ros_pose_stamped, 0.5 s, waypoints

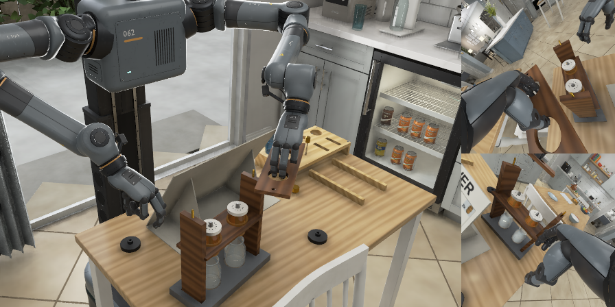R 460 -252 225, 0 0 -100, 91 41 0, 65, tips 17 6 124, 27 87 125, 6 87 125, -13 40 66. L 616 60 325, -1 2 -100, -55 83 2, 52, tips 17 -12 124, 27 -81 125, 6 -80 125, -13 -42 57. Base. Camera 1259 -703 937, -64 58 -51, 66 75 3
right_pose: {position: {x: 0.4604, y: -0.2517, z: 0.2247}, orientation: {x: -0.542, y: -0.840, z: -0.003, w: 0.000}}
right_gripper: {position: 0.0647}
right_thumb: {thumb_x: 0.0168, thumb_y: 0.0059, thumb_z: 0.1237}
right_index: {index_x: 0.0272, index_y: 0.0870, index_z: 0.1250}
right_middle: {middle_x: 0.0056, middle_y: 0.0871, middle_z: 0.1248}
right_ring: {ring_x: -0.0131, ring_y: 0.0401, ring_z: 0.0662}
left_pose: {position: {x: 0.6155, y: 0.0598, z: 0.3252}, orientation: {x: 0.288, y: -0.958, z: -0.010, w: 0.001}}
left_gripper: {position: 0.0518}
left_thumb: {thumb_x: 0.0166, thumb_y: -0.0124, thumb_z: 0.1238}
left_index: {index_x: 0.0267, index_y: -0.0811, index_z: 0.1245}
left_middle: {middle_x: 0.0056, middle_y: -0.0803, middle_z: 0.1247}
left_ring: {ring_x: -0.0135, ring_y: -0.0422, ring_z: 0.0570}
base: {forward: 0.0000, left: 0.0000, turn_left: 0.000}

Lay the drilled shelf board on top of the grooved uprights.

right_pose: {position: {x: 0.4606, y: -0.2514, z: 0.2249}, orientation: {x: -0.542, y: -0.840, z: -0.003, w: 0.000}}
right_gripper: {position: 0.0646}
right_thumb: {thumb_x: 0.0169, thumb_y: 0.0066, thumb_z: 0.1237}
right_index: {index_x: 0.0275, index_y: 0.0863, index_z: 0.1249}
right_middle: {middle_x: 0.0056, middle_y: 0.0865, middle_z: 0.1248}
right_ring: {ring_x: -0.0134, ring_y: 0.0407, ring_z: 0.0655}
left_pose: {position: {x: 0.5869, y: -0.0734, z: 0.3253}, orientation: {x: 0.086, y: -0.996, z: -0.006, w: -0.006}}
left_gripper: {position: 0.0369}
left_thumb: {thumb_x: 0.0188, thumb_y: -0.0370, thumb_z: 0.1198}
left_index: {index_x: 0.0257, index_y: -0.0690, index_z: 0.1235}
left_middle: {middle_x: 0.0056, middle_y: -0.0679, middle_z: 0.1219}
left_ring: {ring_x: -0.0133, ring_y: -0.0414, ring_z: 0.0575}
